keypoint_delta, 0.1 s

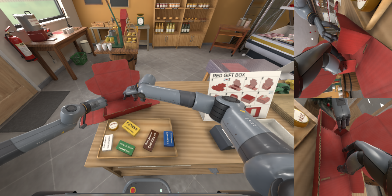R -106 502 478, -4 97 22, -97 -9 23, 42, tips 17 27 124, 29 102 125, 6 69 107, -14 59 100. L -297 505 444, -19 64 75, -92 15 -36, 0, tips 17 -38 123, 24 -51 125, 6 -45 63, -14 -43 56. Base. Head 0 46. Camera 1382, 0 72 70, 100 0 0

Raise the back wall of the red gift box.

R501501502504500498495500501t500500500i500503499m500502503r500502503 L499505502501502498501502498t505481493i498525487m500500500r500500501 B500500500
